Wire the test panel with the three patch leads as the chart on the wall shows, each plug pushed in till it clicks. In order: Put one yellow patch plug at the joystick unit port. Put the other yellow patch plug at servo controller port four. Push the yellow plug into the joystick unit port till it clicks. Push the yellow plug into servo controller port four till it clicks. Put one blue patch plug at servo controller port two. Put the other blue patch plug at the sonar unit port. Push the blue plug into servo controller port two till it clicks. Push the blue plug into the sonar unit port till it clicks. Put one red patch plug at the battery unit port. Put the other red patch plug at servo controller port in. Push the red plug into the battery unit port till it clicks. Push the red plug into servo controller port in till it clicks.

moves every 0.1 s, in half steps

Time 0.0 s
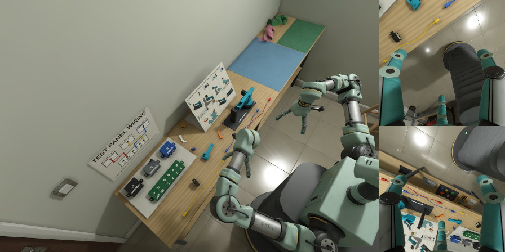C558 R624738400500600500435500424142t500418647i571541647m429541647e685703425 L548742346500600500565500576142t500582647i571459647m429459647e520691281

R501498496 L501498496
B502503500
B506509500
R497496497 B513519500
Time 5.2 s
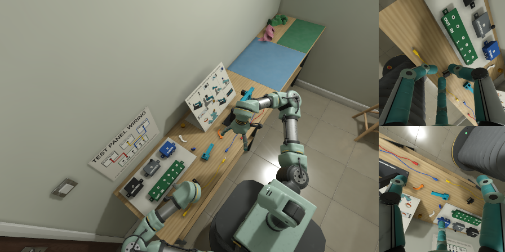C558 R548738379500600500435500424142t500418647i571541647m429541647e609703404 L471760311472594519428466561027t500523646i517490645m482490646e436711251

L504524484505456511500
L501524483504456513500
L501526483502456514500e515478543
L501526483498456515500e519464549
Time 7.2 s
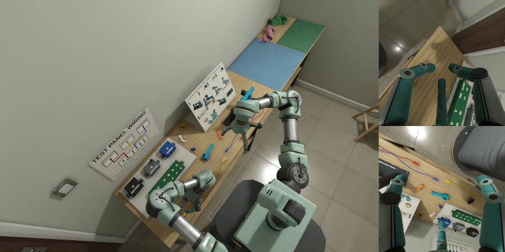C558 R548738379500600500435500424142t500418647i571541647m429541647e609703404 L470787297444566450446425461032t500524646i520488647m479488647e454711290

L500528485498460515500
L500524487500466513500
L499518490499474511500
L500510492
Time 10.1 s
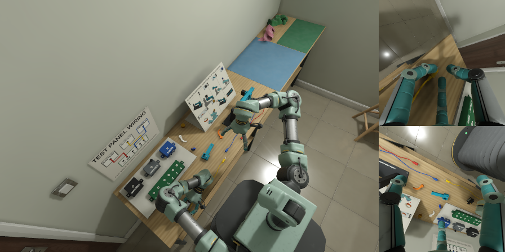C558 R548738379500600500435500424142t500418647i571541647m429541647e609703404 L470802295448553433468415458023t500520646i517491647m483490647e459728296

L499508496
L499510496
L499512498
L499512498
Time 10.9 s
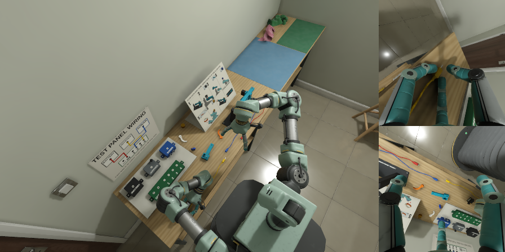C558 R548738379500600500435500424142t500418647i571541647m429541647e609703404 L470806295448553433467415458023t500520646i517491647m483490647e460731296

hold
L501498498t500496500i496502500m504502500
L503500497t500495500
Lt500495500i495502500m505502500
Lt500495500i495502500m505503500
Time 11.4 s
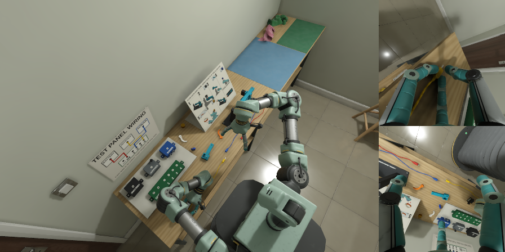C558 R548738379500600500435500424142t500418647i571541647m429541647e609703404 L470806294448553433467415458015t500515647i514492647m486492647e460731297

Lt500495500i495502500m501500500
Lt500495500i500500499
Lt500495500
Lt500495500
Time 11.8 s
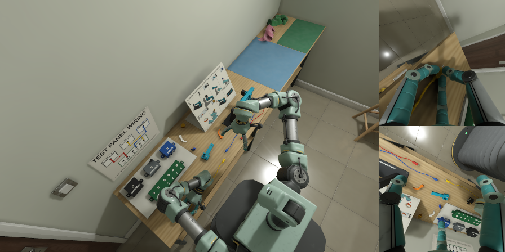C558 R548738379500600500435500424142t500418647i571541647m429541647e609703404 L470806294448553433468415458011t500509647i513493647m486493647e460731297

Lt500497500i499500500m502501499
Lt500495496i490505495m511506494
Lt500487490i478512486m522512486
Lt500479484i469517475m531517475
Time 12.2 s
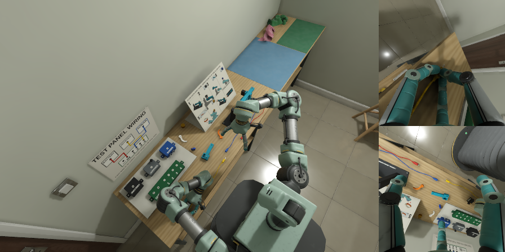C558 R548738379500600500435500424142t500418647i571541647m429541647e609703404 L470806294448553433467415458002t500502643i512496646m488496645e460731297

Lt500481486i467516473m532516473
hold
L499494498i469514475m530513475
L499490498
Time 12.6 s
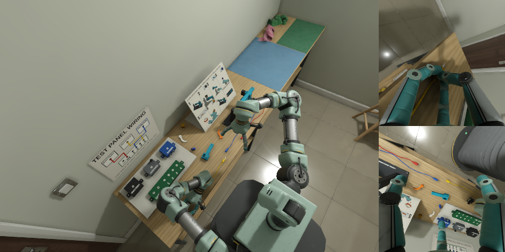C558 R549738379500600500435500424142t500418647i571541647m429541647e609703404 L470806294448553433468415458000t500497640i510498644m489501644e460731297

L502484499
L504480499
L504476501t500487490
L502472501m530509476
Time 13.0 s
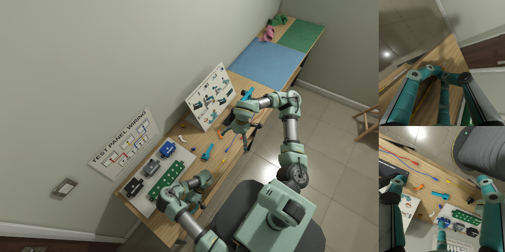C558 R548738379500600500435500424142t500418647i571541647m429541647e609703404 L471803295448553433467415458000t500497640i510497644m490502643e460729297

L502472501
L504474501t500505503i493502497m508497498
L504478501t500496498i481509488m520504489
L504482501t500487490i471515476m530510477
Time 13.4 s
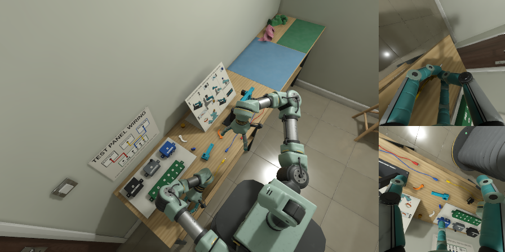C558 R548738379500600500435500424142t500418647i571541647m429541647e609703404 L471798296448553433467415458000t500498641i510497645m490502644e460725297

L502488499t500485489i469515474m532510475
Lt500509507i500497502m501493503
Lt500508507i498498502m504494503
Lt500507506
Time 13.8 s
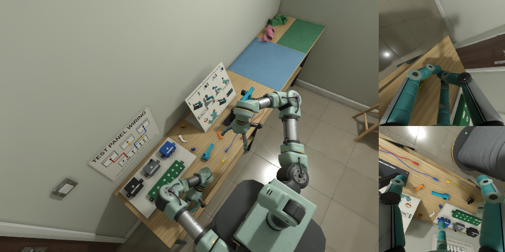C558 R548738379500600500435500424142t500418647i571541647m429541647e609703404 L471797296448553433467415458001t500498642i511497646m489502645e460724297

Li494501500m508496500
Lt500512503i497499499m501497499
L501500496t500516502i504494499m494492499
L499504496t500521503i506493498m492491499
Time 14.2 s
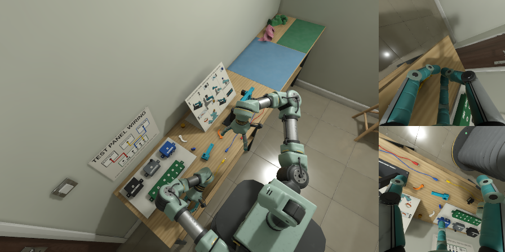C558 R548738379500600500435500424142t500418647i571541647m429541647e609703404 L471797296448553433468415458010t500510645i513493647m486497646e460724297

L498510494i506495499m495491500
L496514495m498494500
L496516493
L496514493
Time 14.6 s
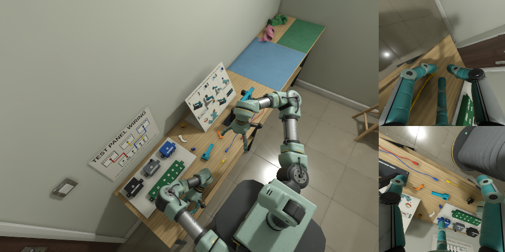C558 R548738379500600500435500424142t500418647i571541647m429541647e609703404 L471800295448553433468415458024t500520647i517490646m483490646e460726297

L496512493
L496508495
hold
L499502496
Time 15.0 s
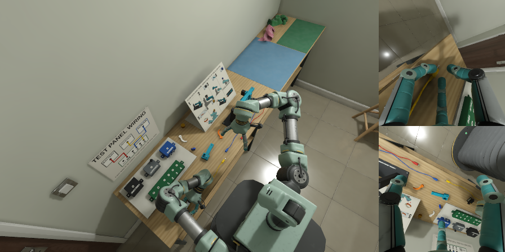C558 R548738379500600500435500424142t500418647i571541647m429541647e609703404 L470802295448553433468415458025t500520647i518490646m483490646e459728297

hold
hold
hold
L499500496500494500500
L495502497500490500500
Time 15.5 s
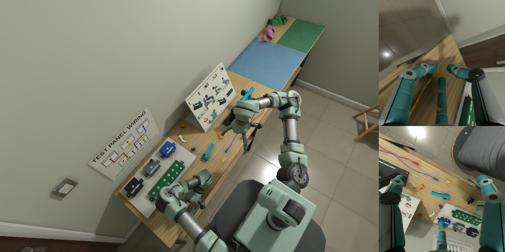C558 R548738379500600500435500424142t500418647i571541647m429541647e609703404 L470802295448553433468415458025t500520647i518490646m483490646e459728296

L493508496500486500500
L494512495500488500500
L497516497500492500500
L499516498
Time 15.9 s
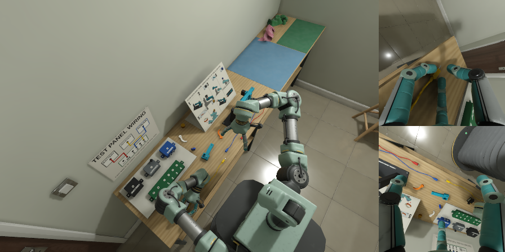C558 R548738379500600500435500424142t500418647i571541647m429541647e609703404 L469804294453553429471415456025t500520647i518490646m483490646e458730295

L501514498
L501510498
L501504498
hold
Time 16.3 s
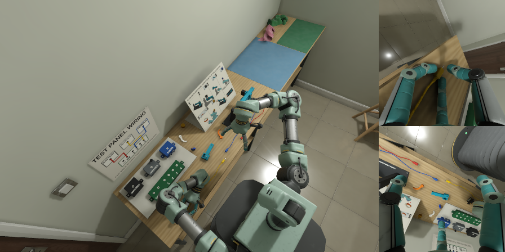C558 R549738379500600500435500424142t500418647i571541647m429541647e609703404 L469807294454553429471415456024t500520647i518491646m483491646e459732295

hold
Lt500491500i492503501m508504501
Lm508503501
hold
Lt500498500i495501499m505501499
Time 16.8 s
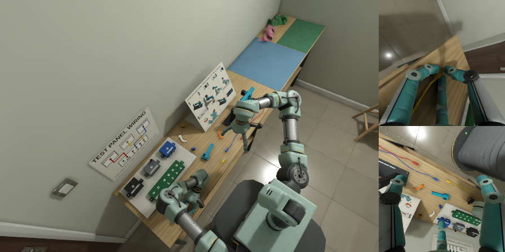C558 R548738379500600500435500424142t500418647i571541647m429541647e609703404 L469807294453553429471415456012t500513647i513493648m487493648e459732295

hold
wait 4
L501494498
L502490499
L502484501
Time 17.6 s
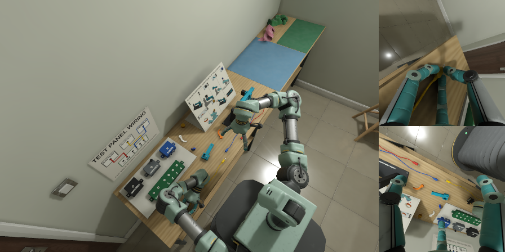C558 R548738379500600500435500424142t500418647i571541647m429541647e609703404 L469806294454553429471415456011t500512647i513493648m487493648e459732295

L502480501
L502478501
L505478503
L505478503
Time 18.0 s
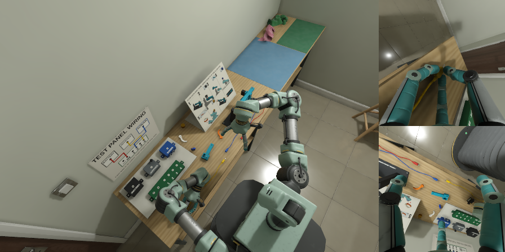C558 R548738379500600500435500424142t500418647i571541647m429541647e609703404 L470802295453553429471415456011t500512647i513493648m487493648e459729296

L505478503
L502480501
L502484499
hold
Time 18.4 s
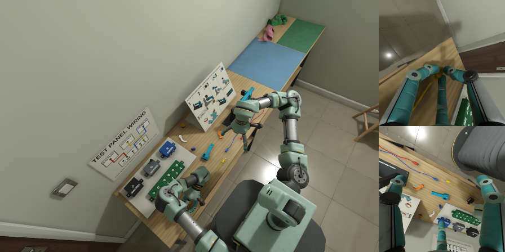C558 R548738379500600500435500424142t500418647i571541647m429541647e609703404 L470799296453553429471415456011t500512647i513493648m487493648e459726296

L499494498
hold
hold
hold
Lt500496500
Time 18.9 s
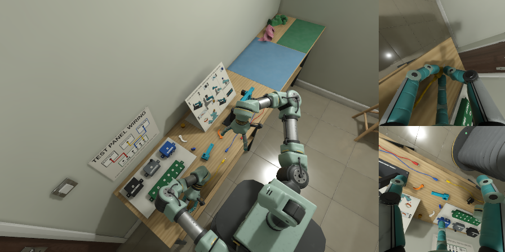C558 R548738379500600500435500424142t500418647i571541647m429541647e609703404 L470799296454553429471415456011t500512647i513493648m487493648e459726297

hold
hold
hold
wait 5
R499504496503500497500t500508500i493496500m507496500 L501496498506500498500
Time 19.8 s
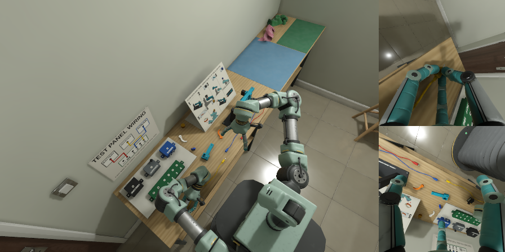C558 R548738379500600500435500424142t500419647i570541647m430541647e609703404 L470799296453553429471415456009t500508647i513493648m487493648e459726297

R496512495506500494500t500512500i490494500m510494500 L501494498513498494500
R491524492514500490500t500511500i490495500m510495500 L501492498521498487500
R486532490517498487500t500508499i491495499m509495499 L499490498526498484500
R484538490518498484500t500506500i491495500m509495500 L502490499530500482500
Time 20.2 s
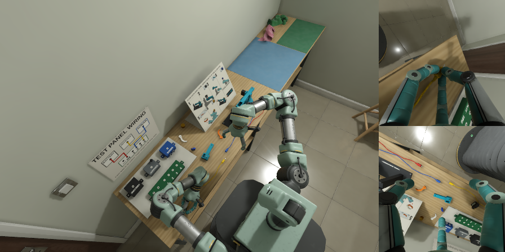C558 R547743379507599508435510424116t500433647i557533647m443533647e605702405 L470798297459565436466424445009t500508647i513493648m487493648e454725291

R484538490518498484500t500505500i491494500m509494500 L502490499530500482500
R484540490521500485500t500506500i490494500m510494500 L504490499530498482500
R484540490521500485500t500507500i490494500m510494500 L504490499530498481500
R482542489521500485500t500508500i490494500m510494500 L502490499532498480500
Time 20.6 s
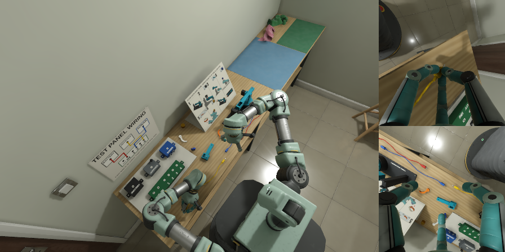C558 R544750378516597520437525427093t500441647i545526647m455526647e594701405 L471797297467580450458440432009t500508647i513493648m487493648e447725280

R481542487518498484500t500508500i490494500m510494500 L501490498532498482500
R483542486518498484500t500508500i490494500m510494500e430490490 L499492498532498482500
R483542486518498484500t500508500i489494500m511494500 L501492498530500482500
R481544487521500485500t500508500i489494500m511494500e424490483 L502492499530500481500
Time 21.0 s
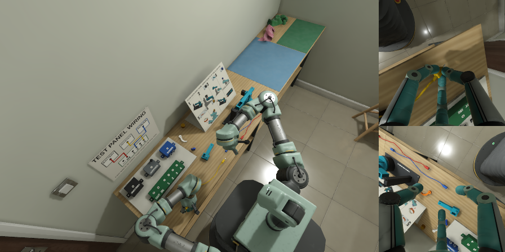C558 R541758377526592531441540430067t500451647i533519647m467519647e582700403 L472796298477591466453459422009t500508647i513493648m487493648e441727267

R478548484521500485500t500512500i489494500m511494500 L502492499530498482500
R478550484519500486500t500512500i489494500m511494500e413502476 L502492499530498481500
R478550482518498484500t500512500i490494500m510494500 L501492498532498482500
R480550481518498484500t500512500i495497500m505497500e413504468 L501492498532498482500
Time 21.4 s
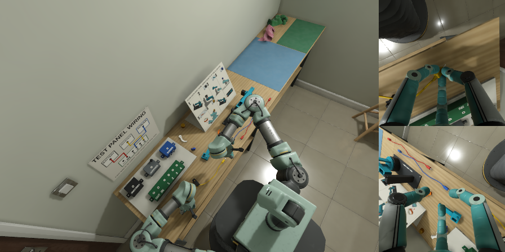C558 R537767374534584542446554435038t500466647i520512647m480512647e566700399 L472796299489598485450481415009t500508647i513493648m487493648e437731254

R482550481519498486500t500513500i496498500m504498500 L501494498532498482500
R480550481517500487500t500507500i498499499m502499499 L502494499530500481500
R480552481517500487500t500506497i489494495m511494495 L504492501530500481500
R478554482515500487500t500504500i499500500m501500500 L504494501530500482500
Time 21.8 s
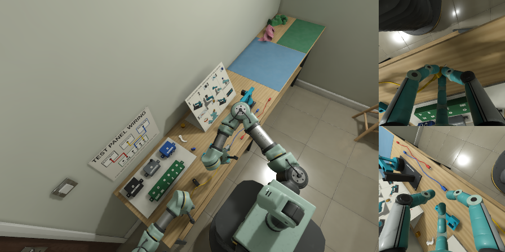C558 R534777371541576551452565442020t500477645i514508645m486508645e551704393 L472795299500600503450503413008t500508647i513493648m487493648e435737240

R478554482515498487500t500507498i493496497m507496497 L504494499532498482500
R478552482515498489500t500514494i486491491m514491491 L502494499532498482500
R478550482517498488500t500501500i501500500m499500500 L502492499532498480500
R479552479517500487500t500495503i509505504m491505504 L502494499530500482500
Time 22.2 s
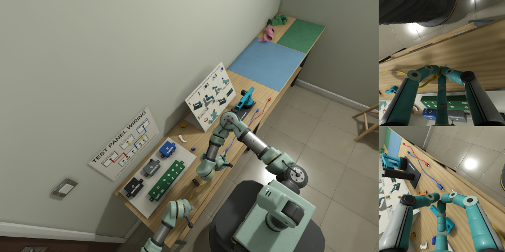C558 R529786368547566558458575449008t500484644i509505642m491505642e538712385 L473794300512597523453525416008t500508647i512493648m488493648e437742225

R479552479515500487500 L504494501530498482500
R479552479515498487500 L504494501530498482500
R480548483515498489500 L504494501530498482500
R485542486514498490500 L504494501526500484500
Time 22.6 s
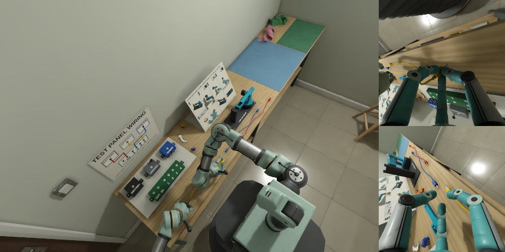C558 R525796365552556565465583456024t500479647i517510646m483510646e527720375 L473793300521589540457545422008t500508647i512493648m488493648e440747212

R488532489510500493500 L504494501521500487500
R494518494
hold
hold
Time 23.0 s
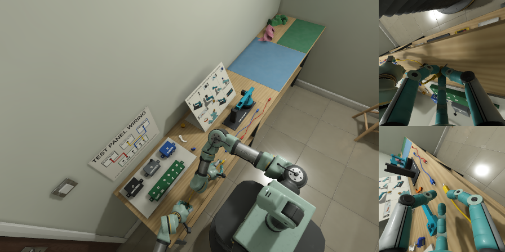C558 R524799364553552566467585459025t500479647i518510646m482510646e523724370 L474793301525585546459553425008t500508647i512493648m487493648e442748206

hold
Lt500501499
hold
hold
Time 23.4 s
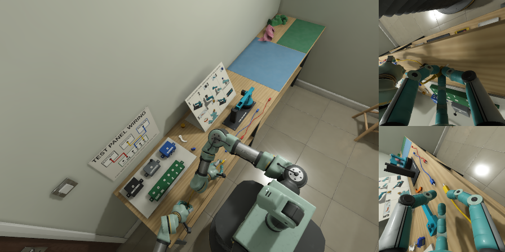C558 R524799364553553566467585459025t500479647i518510646m482510646e523724370 L474793301525585546459553425009t500509646i512493648m488493648e442748206

R504496501 L504498501
hold
Lt500499501
L504496501t500498502
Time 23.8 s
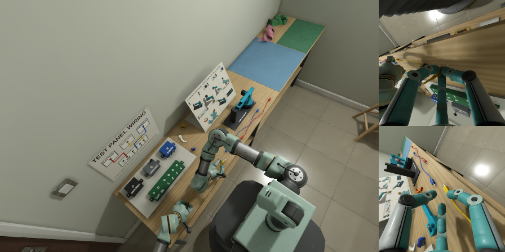C558 R524799364553553566467585459025t500479647i518510646m482510646e523724371 L474793301525585546459553425008t500508646i512493648m488493648e442748206

hold
Lt500498501
hold
Lt500500499
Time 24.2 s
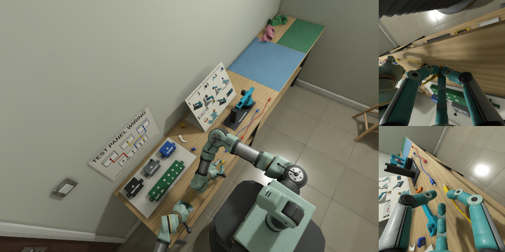C558 R524799364553553566467585459025t500479647i518510646m482510646e523724371 L474793301525585546459553425007t500507648i512493648m488493648e442748206

hold
hold
R504498501 Lt500501499
R507500502500502500500 L505498503t500502499
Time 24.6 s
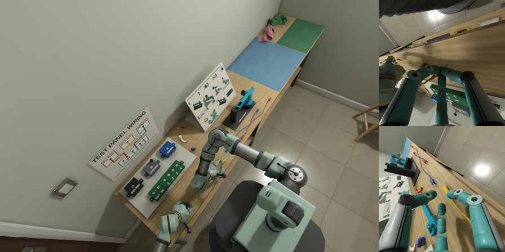C558 R524799364553553566467585459025t500479647i518510646m482510646e523724371 L474793301525585546459553425008t500508647i512493648m488493648e442748206

R511504507500504500500 L507500504
R514510512500508500500 L511502507
R518514518500512500500 L513504509t500499501
R519516521500514500500 L514504510
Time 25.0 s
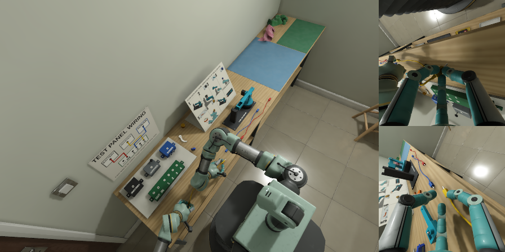C558 R526801366557553563465585461025t500479647i518510646m482510646e525726373 L475793302525585546459553425008t500509647i512493648m488493648e442749207

R520518523500512500500 L512506511
R517520520500510500500 L512504511
R516522518500508500500 L512504511
R512518513 L511502509
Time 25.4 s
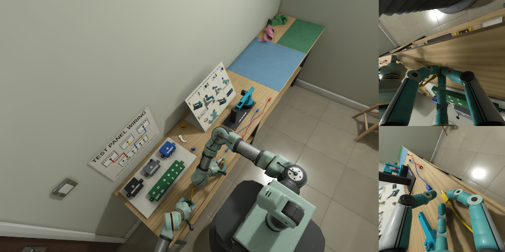C558 R529804369560552560463585463025t500479647i518510646m482510646e528729376 L477795304525585546459553425008t500508647i512493648m488493648e442751210

R511514509 L509502508
R507508504
L505498503
hold
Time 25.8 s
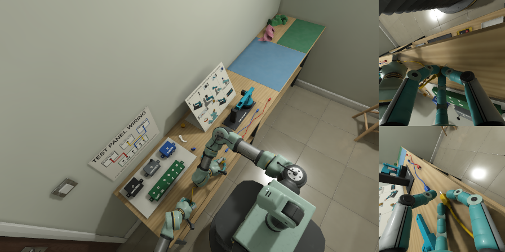C558 R530807370561552560463585463024t500479647i517509646m482509646e529730377 L478795305525585546459553425008t500508647i512493648m488493648e442752211

hold
Ri501502501m500502501
hold
L502496501
Ri501503501m500503501
hold
L502498501
Rm499504501
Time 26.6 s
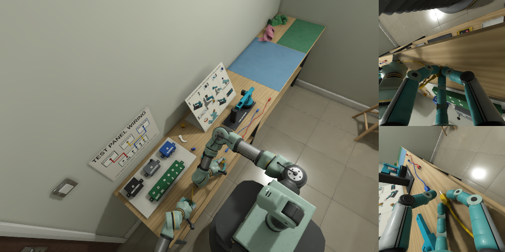C558 R530806370561553560463585463024t500479647i518509646m483509647e529730377 L478795305525585546459553425008t500508647i512493648m488493648e442752211

Ri501504501
hold
Rm499504501
Ri492496501m508496500
Rm508497501
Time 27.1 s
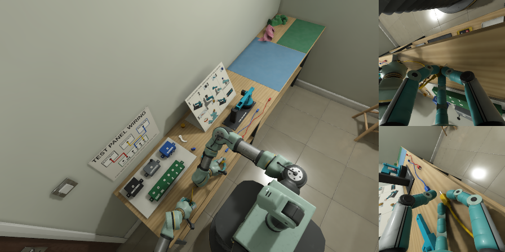C558 R530806370561552560463585463023t500479647i517509647m483509647e529730377 L478795305525585546459553425008t500508647i512493648m488493648e442752212

Ri493497500
Ri495498499m505499500
Ri495499499m505499499
hold
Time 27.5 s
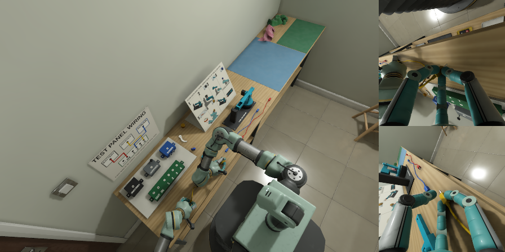C558 R530807370561552560463585463017t500479647i513506648m487506649e529731377 L478795305525585546459553425008t500508647i512493648m488493648e442752212

hold
hold
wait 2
Li492505498m508505498
Li490506498m511506497
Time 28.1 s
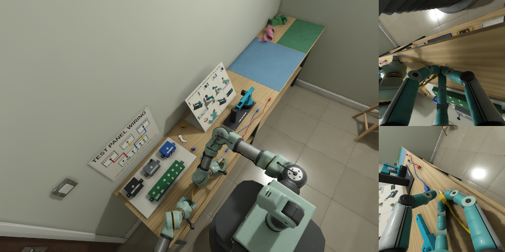C558 R530807370561552560463585463017t500479647i513506649m487506649e529731377 L478795305525585546459553425006t500508647i512495648m489495648e442752211

Li490506497
Li486505494m515504493
Lt500500499i481504491m518503491
Li480501491m519501491
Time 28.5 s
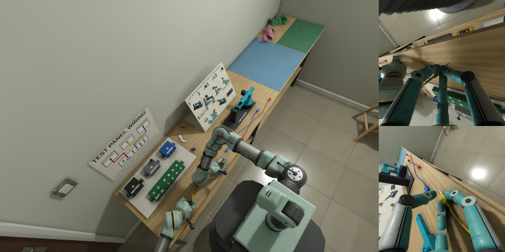C558 R530807370561552560463585463017t500479647i513506649m487506649e529731377 L478795305525585546459553425005t500508647i511497649m490497648e442752211

hold
Li495499497m504499498
Li493497496m506498496
Li492495496m508496496
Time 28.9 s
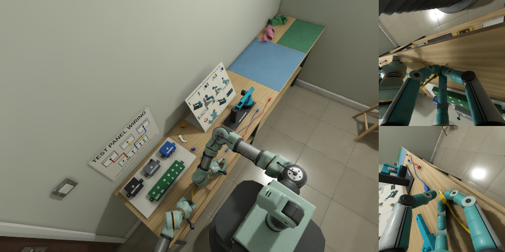C558 R530807370561552560463585463017t500479647i513506649m487506649e529731377 L478795305525585546459553425006t500508646i512495648m489495648e442752211

Li488496494m512496494
Li484500492m515498493
Li482504491m519502491
R502496499
